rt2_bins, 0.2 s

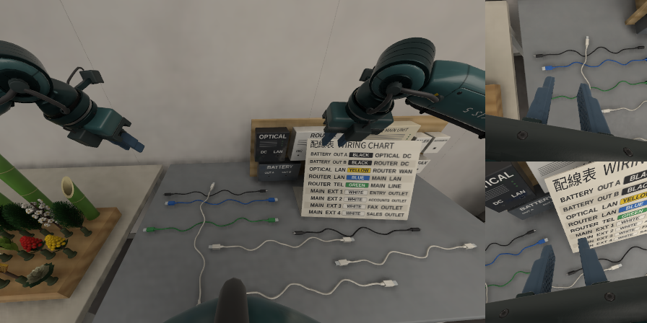R 480 -261 1121, 52 -9 -85, -16 -99 0, 30. L 480 258 1121, 50 -16 -85, -31 -95 0, 30. Base. Camera 118 -4 1333, 80 -4 -60, -5 -100 0

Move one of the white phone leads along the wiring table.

0 128 128 128 128 128 128 185 128 128 128 128 128 128 186 136 133 128
